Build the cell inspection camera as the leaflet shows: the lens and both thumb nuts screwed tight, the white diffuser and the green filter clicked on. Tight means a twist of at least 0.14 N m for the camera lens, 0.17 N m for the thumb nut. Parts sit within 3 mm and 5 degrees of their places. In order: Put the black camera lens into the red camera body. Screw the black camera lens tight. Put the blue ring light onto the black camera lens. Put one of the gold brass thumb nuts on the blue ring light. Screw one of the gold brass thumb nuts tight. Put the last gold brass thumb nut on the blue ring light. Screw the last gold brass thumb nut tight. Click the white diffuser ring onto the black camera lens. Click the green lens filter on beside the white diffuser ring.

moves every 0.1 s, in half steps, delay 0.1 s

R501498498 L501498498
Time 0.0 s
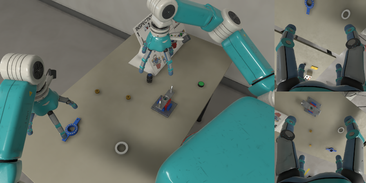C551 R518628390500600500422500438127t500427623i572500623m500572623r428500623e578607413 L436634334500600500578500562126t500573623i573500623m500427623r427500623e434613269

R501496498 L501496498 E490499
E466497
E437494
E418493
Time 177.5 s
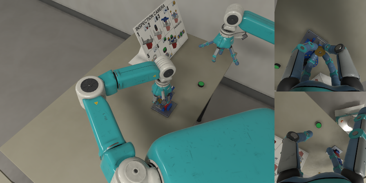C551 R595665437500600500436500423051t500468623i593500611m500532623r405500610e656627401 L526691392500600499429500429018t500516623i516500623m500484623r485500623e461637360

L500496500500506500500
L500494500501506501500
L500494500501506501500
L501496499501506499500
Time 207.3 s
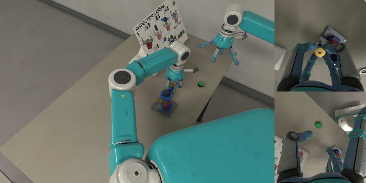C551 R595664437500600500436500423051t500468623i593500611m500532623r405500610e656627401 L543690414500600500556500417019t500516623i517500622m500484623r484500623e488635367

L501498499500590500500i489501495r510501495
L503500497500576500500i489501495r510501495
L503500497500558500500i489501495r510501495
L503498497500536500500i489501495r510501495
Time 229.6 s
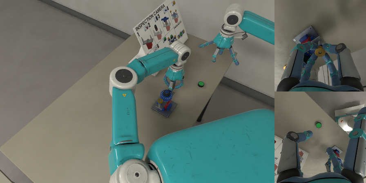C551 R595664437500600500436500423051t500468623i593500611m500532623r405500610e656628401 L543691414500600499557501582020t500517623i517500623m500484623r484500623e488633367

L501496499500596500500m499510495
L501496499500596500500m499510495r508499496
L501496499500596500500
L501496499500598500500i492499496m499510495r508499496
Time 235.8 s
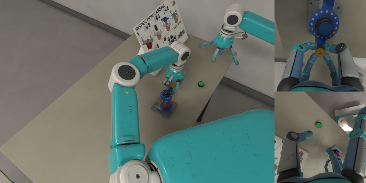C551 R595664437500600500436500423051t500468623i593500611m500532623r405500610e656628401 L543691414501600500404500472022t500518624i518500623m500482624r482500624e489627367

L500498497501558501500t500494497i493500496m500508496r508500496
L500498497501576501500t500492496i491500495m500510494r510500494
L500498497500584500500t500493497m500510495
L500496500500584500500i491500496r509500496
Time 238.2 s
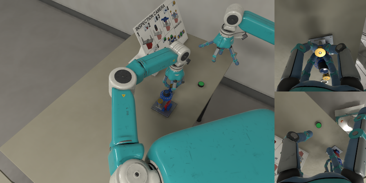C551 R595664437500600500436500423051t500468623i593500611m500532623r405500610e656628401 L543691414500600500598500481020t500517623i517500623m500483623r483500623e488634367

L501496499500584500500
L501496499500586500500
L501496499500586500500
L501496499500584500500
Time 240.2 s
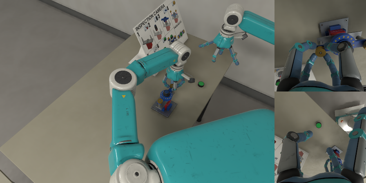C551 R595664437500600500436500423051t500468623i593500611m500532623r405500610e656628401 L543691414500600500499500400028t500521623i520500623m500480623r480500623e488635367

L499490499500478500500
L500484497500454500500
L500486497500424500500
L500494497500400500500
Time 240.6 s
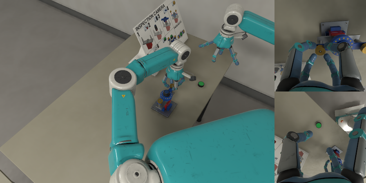C551 R595664437500600500436500423051t500468623i593500611m500532623r405500610e656628401 L543689414500600500522500403029t500521623i521500623m500479623r479500623e488634367

L500498500500388500500
L501498499501386501500
L501498499501388501500
L500498497500388500500
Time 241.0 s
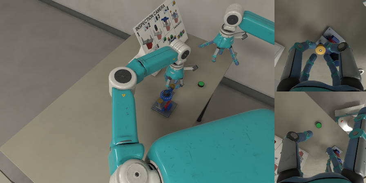C551 R595665437500600500436500423051t500468623i593500611m500532623r405500610e656628401 L543689414500600500587500450029t500521623i521500623m500479623r479500623e488633367

L499498499500386500500
L501496499500386500500
L501496499500386500500
L500498497500388500500
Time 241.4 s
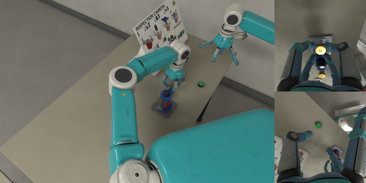C551 R595665437500600500436500423051t500468623i593500611m500532623r405500610e656628401 L543689414500600500595500531029t500521623i521500623m500479623r479500623e488632367

L500498497500388500500
L501496499500386500500
L501496499500386500500
L501496499501386501500
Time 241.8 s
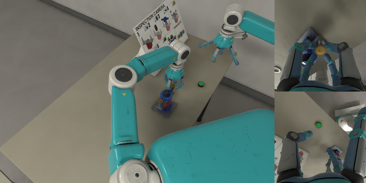C551 R595664437500600500436500423051t500468623i593500611m500532623r405500610e656628401 L543689414500600500540500592029t500521623i521500623m500479623r479500623e488630367

L500498497501388501500
L500498497500388500500
L501498499499386499500e501504501
L501498499500386500500
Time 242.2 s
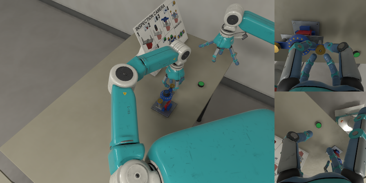C551 R595664437500600500436500423051t500468623i593500611m500532623r405500610e656628401 L543689414500600500459500591029t500521623i521500623m500479623r479500623e488629367

L501498499500386500500
L501496499500386500500
L501496499500386500500
L499498499500392500500
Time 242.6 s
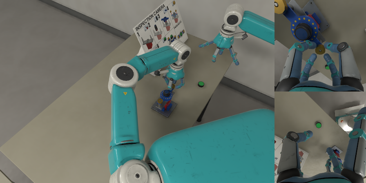C551 R595664437500600500436500423051t500468623i593500611m500532623r405500610e656628401 L543689414500600500404500529029t500521623i521500623m500479623r479500623e488628367

L500504497500412500500
L500510497500436500500
L501506499500466500500
hold
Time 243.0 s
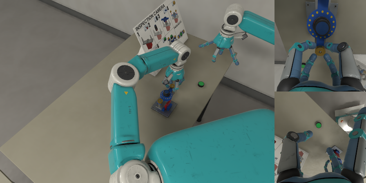C551 R595665437500600500436500423051t500468623i593500611m500532623r405500610e656628401 L543691414500600500404500472029t500521623i521500623m500479623r479500623e489628367

hold
hold
Lt500495500i496500500m500505500r505500500
hold
Lt500495500m500505500r505500500
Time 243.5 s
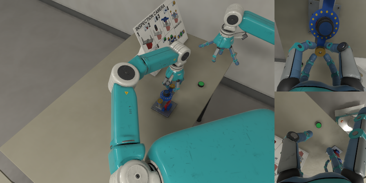C551 R595664437500600500436500423051t500468623i593500611m500532623r405500610e656628401 L543691414500600500404500470025t500519623i520500623m500480623r480500623e489628367

Lt500499500i496500500m500506500r505500500
Li496500501m500501500r501500500
Lt500497499i498500499m500504498r504500498
Lt500493497i493500496m500509495r509500495
hold
L500498497500506500500r508500496
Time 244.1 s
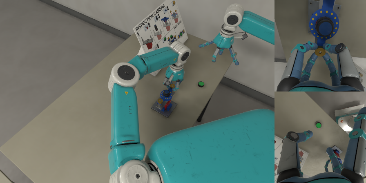C551 R595665437500600500436500423051t500468623i593500611m500532623r405500610e656628401 L543691414500600500404500470020t500517623i517500623m500483623r484500623e489628367

L500498497500520500500
L500496497500538500500
L501496499500554500500
L500498500500564500500
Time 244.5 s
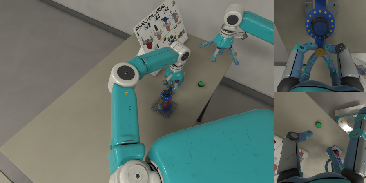C551 R595664437500600500436500423051t500468623i593500611m500532623r405500610e656628401 L543691414500600500400500496020t500517623i517500622m500483623r484500623e488628367

L500498500500568500500
L500496497500568500500
L500498497500568500500
L500498497500568500500
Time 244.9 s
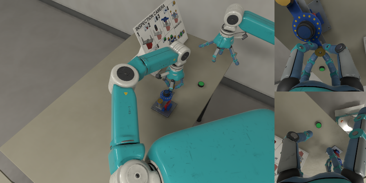C551 R595665437500600500436500423051t500468623i593500611m500532623r405500610e656628401 L543691414500600500411500545020t500517623i517500622m500483623r484500623e488630367

L501498499500568500500
L501498499500568500500t500494497i493500497m500509496r508500497
L501496499500566500500i492500497
L500496497501566499500
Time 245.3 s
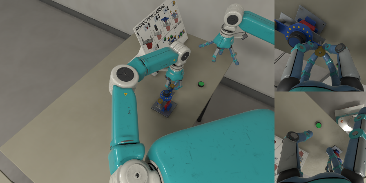C551 R595664437500600500436500423051t500468623i593500611m500532623r405500610e656628401 L543691414500600499443501582020t500517623i517500622m500483623r484500623e488631367

L500496497501568499500r509500496
L501496499500568500500
L501496499501568501500
L501496499501568501500
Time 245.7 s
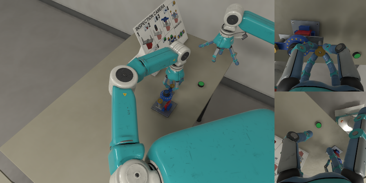C551 R595664437500600500436500423051t500468623i593500611m500532623r405500610e656628401 L543691414500600500490500600020t500517623i517500623m500483623r484500623e488631367

L499496499500568500500t500495498i495500497m500507497r506500497
L499496499500568500500
L499498499500568500500
L501498499500566500500
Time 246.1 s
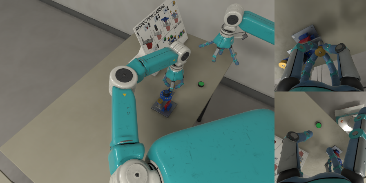C551 R595664437500600500436500423051t500468623i593500611m500532623r405500610e656628401 L543691414500600500540500592020t500517623i517500622m500483623r483500623e488632367

L501496499500566500500
L500496500500568500500i494501498m500508497r508501498
L500496500500568500500t500494497i493501497m500509496r508501497
L500496500500558500500t500493497i492501497m500510495r509501496
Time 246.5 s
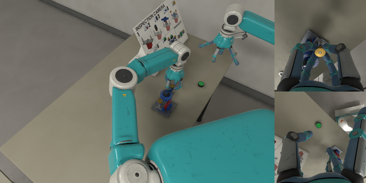C551 R595664437500600500436500423051t500468623i593500611m500532623r405500610e656628401 L543691414500600500578500562021t500517623i517500622m500483623r483500623e488633367

L501498499500492500500
hold
Li491500496
hold
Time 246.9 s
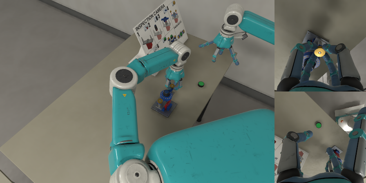C551 R595664437500600500436500423051t500468623i593500611m500532623r405500610e656628401 L543691414500600499576501565020t500516623i518500622m500483623r484500623e488633367

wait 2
Lt500490495i485500493m500517492r515500493
L499496499500504500500t500484491i477500487m500525485r523500487
L499496499500510500500i478500488m500524486
L501496499500512500500t500483491i476500486m500526484r524500486
L501496499500512500500
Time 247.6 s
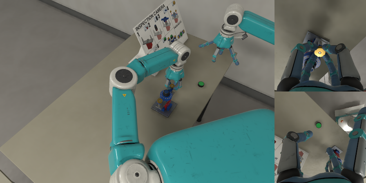C551 R595664437500600500436500423051t500468623i593500611m500532623r405500610e656628401 L543691414500600499580501561019t500516622i517500622m500483623r485500623e488633367

L500496497500514500500
L499496499500512500500i475500485
L499496499500510500500
hold
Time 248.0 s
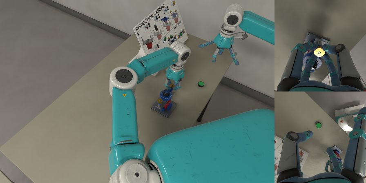C551 R595664437500600500436500423051t500468623i593500611m500532623r405500610e656628401 L543691414500600499584501554018t500515622i517500622m500483623r485500622e488633367

L500496497500506500500
hold
L500498500501504501500
L500498500501506501500
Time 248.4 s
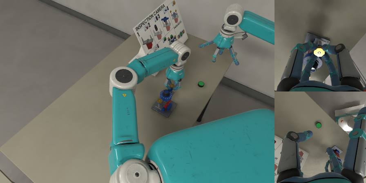C551 R595664437500600500436500423051t500468623i593500611m500532623r405500610e656628401 L543691414500600499585501552018t500515622i517500622m500483623r486500622e488633367

L500496497500506500500
L499496499500506500500
Lt500485491i475499485m501527483r522499486
L501498499500504500500i475499485m501527484r522499487
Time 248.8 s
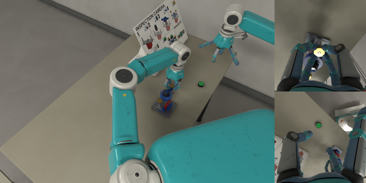C551 R595665437500600500436500423051t500468623i593500611m500532623r405500610e656628401 L543691414499600499587501549018t500515622i517500622m500483623r486500622e488633367

L500498497500506500500i475499484m501527483r522499486
L499498499501506499500i475499484m502527483r522499486
L499498499501506499500i475499485m502527484r522499487
L499498499500506500500i475499485m502527484r522499487
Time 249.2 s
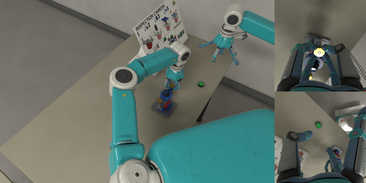C551 R595664437500600500436500423051t500468623i593500611m500532623r405500610e656628401 L543691414500600500589500546018t500515622i518500622m500483623r486500622e488633367

Li475498485m502527484r522498487
L501498499500504500500i475498485m502527483r522498487
L501498499500506500500i475498485m502527483r522498487
L500496500500506500500i475498485m502527483r522498487
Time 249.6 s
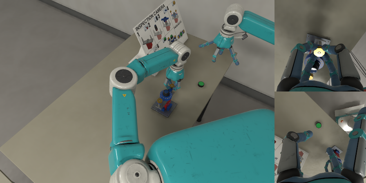C551 R595664437500600500436500423051t500468623i593500611m500532623r405500610e656628401 L543691414500600499590500544018t500514622i518500622m500483623r486500622e488633367

L500496500500506500500i475498484m502527483r522498487
L500496500500506500500t501485492i474498484m502527483r522498487
Lt501485492i474498484m503527483r521498487
L499496499500504500500i475498484m503527483r521498487
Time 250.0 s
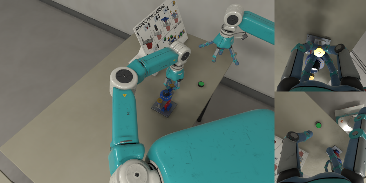C551 R595665437500600500436500423051t500468623i593500611m500532623r405500610e656628401 L543691414500600499591501541018t500514622i518500622m500483623r486500622e488633367

L499496499500506500500t501485492i475498484m503527483r521497487
L500496500500506500500t501485492i475497484m503527483r521497487
L501498499501506499500t501485492i474497484m503527483r521497487
L501498499501506499500t501485492i474497484m503527483r521497488
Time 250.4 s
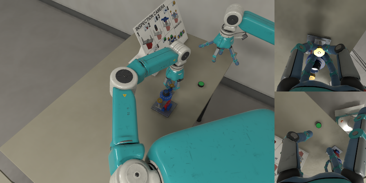C551 R595665437500600500436500423051t500468623i593500611m500532623r405500610e656628401 L543691414500600499592500538018t500515622i518500622m500483623r486500622e488633367

L499496499500506500500t501485492i474497484m503527483r521497488
Lt501485492i474497484m503527483r521497488
L501498499500506500500t501485491i474497483m503527482r521497487
Li474497483m503527483r521497487
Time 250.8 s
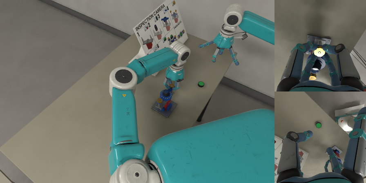C551 R595665437500600500436500423051t500468623i593500611m500532623r405500610e656628401 L543691414500600499594500535019t500515623i517500622m500483623r485500623e488633367

L501496499501508501500t501485491i474497483m503527483r521497487
L500496500501512501500t501485491i474497483m503527483r522497487
L500496500500514500500t501485492i475497484m503528482r522497487
L500496500500512500500t501485492i475497484m503527482r522497487
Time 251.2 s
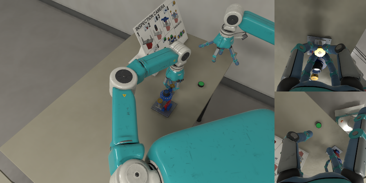C551 R595665437500600500436500423051t500468623i593500611m500532623r405500610e656628401 L543691414500600499596501529018t500516623i516500622m500484623r485500623e488633367

L500496500500512500500t501484492i475497485m503527483r522497487
L500496500500512500500i475497485m503527483r522497487
L501496499500510500500i476497485m503527483r523497487
L501496499500508500500t501484491i476497485m503527483r523497487
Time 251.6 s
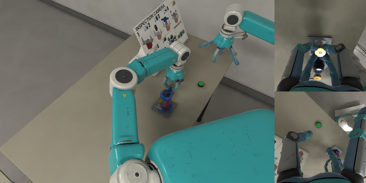C551 R595664437500600500436500423051t500468623i593500611m500532623r405500610e656628401 L543691414500600499598500521018t500516623i516500622m500484623r484500623e488634367

L500496500500506500500t501484491i476497485m503526483r523497486
L500496500500506500500t501484491i477497485m503526483r524497486
Lt501484491i477497485m503526483r524497486
L501496499503504500500t501484491i477497486m503526483r524497486
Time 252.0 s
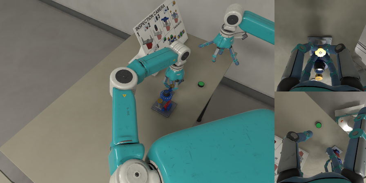C551 R595664437500600500436500423051t500468623i593500611m500532623r405500610e656628401 L543691414500600499598500518018t500516623i515500621m500484623r484500623e488634367

L501496499503506500500i477497486m503526484r524497486
L500496500500506500500t501484491i477497486m503526484r524497486
L500496500500506500500i477497486m503526484r524497486
Li477497486m503526483r524497485
